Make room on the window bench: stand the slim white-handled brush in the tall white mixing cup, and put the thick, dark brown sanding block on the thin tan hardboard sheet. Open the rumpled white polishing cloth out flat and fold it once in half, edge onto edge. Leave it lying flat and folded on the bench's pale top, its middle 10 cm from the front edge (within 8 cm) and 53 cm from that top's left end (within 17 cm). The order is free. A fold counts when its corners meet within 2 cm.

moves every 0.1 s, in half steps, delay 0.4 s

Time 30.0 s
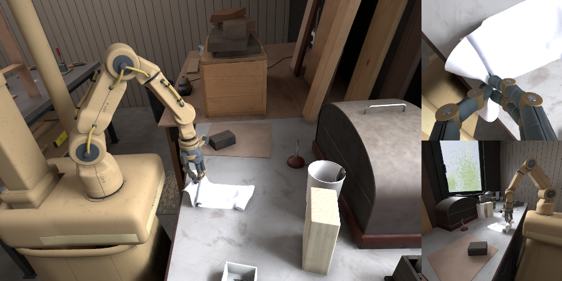C533 R477643412504600494581493442000t500493622i510503624m490504623e445544404

R512414444483560492500
R510406437483556494500
R505402433483546494500
R503402429481534494500
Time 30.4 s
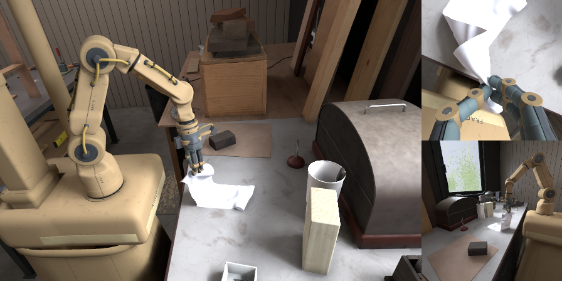C533 R480623400505598481542481411000t500493622i510503624m490504623e434537397

R501402428479524496500
R497404428480516500500
R495406428482508500500
R495408428482502500500
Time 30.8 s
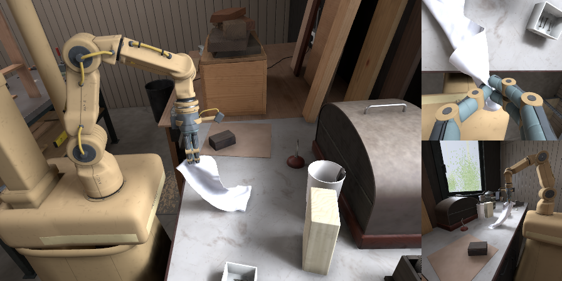C533 R481604388501596471508471405000t500493622i510503624m490504623e430536395

R493414432482500502500
R494426446484502502500
R498454480488502501500
R500484518
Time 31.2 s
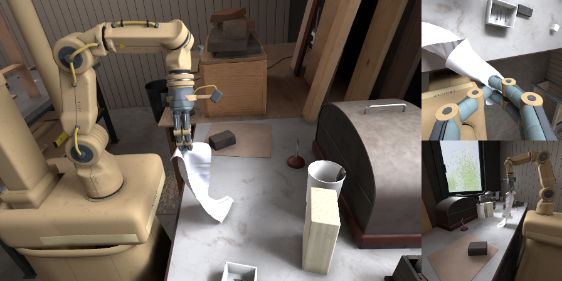C533 R480583372499591459495459409000t500493622i510503624m490503623e428535393

R501516552498500502500
R504540574502500502500
R504556580508500499500
R506566580512500499500
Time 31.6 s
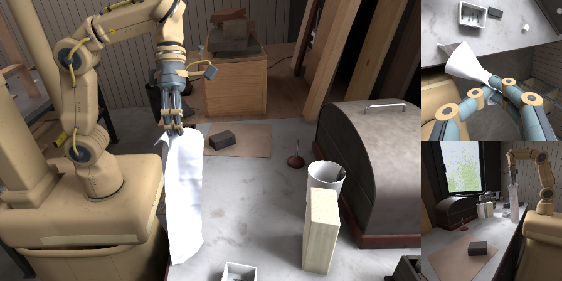C533 R479567362498587450495450413000t500493622i510503624m490503623e430535392

R506578576516500500500
R508588574518500500500
R507592572520500498500
R507594572522500498500
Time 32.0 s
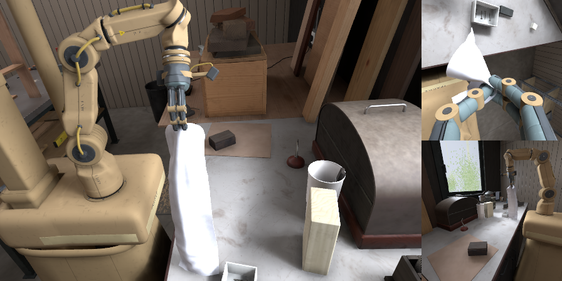C533 R479575377498587451495451413000t500493622i510503624m490503623e429535395

R507594572524500500500
R507596572524500500500
R507596572522502498500
R507594572522502498500
